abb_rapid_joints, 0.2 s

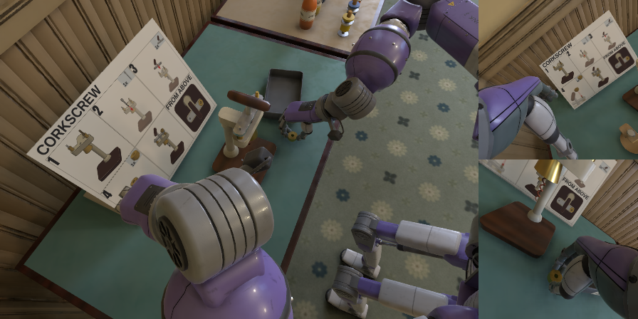R joints 123 48 -108 132 -141 77 -85, 469 -117 29, 0 0 -100, 100 0 0, 19, tips 16 30 124, 24 65 125, 7 63 125, -11 43 56. L joints 105 48 -23 109 60 -115 33, 530 275 297, 0 0 -100, -100 0 0, 96, tips 15 12 123, 21 -106 124, 4 -106 125, -13 -107 122. Torso joints 304. Camera 375 329 702, 25 -40 -88, -87 -48 -3
T_ROB_R: MoveAbsJ [123.2,48.2,-107.9,132.2,-141.4,76.9,-85.3], vmax, fine, tool0;
T_ROB_R: g_MoveTo 18.7;
T_ROB_R: Set_thumb [16.1,30.3,123.8];
T_ROB_R: Set_index [23.8,65.1,125.0];
T_ROB_R: Set_middle [6.7,62.9,124.7];
T_ROB_R: Set_ring [-10.8,42.8,55.5];
T_ROB_L: MoveAbsJ [104.6,47.5,-23.5,108.9,60.1,-115.3,33.1], vmax, fine, tool0;
T_ROB_L: g_MoveTo 96.0;
T_ROB_L: Set_thumb [15.0,12.0,123.1];
T_ROB_L: Set_index [21.1,-105.7,124.2];
T_ROB_L: Set_middle [3.9,-106.2,125.3];
T_ROB_L: Set_ring [-12.6,-106.9,121.5];
Set_torso [304.2];

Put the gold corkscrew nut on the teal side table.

T_ROB_R: MoveAbsJ [122.4,47.9,-108.2,131.6,-142.5,76.6,-85.1], vmax, fine, tool0;
T_ROB_R: g_MoveTo 4.0;
T_ROB_R: Set_thumb [18.0,48.5,117.8];
T_ROB_R: Set_index [22.5,55.5,122.2];
T_ROB_R: Set_middle [6.3,53.8,120.9];
T_ROB_R: Set_ring [-10.8,42.8,55.4];
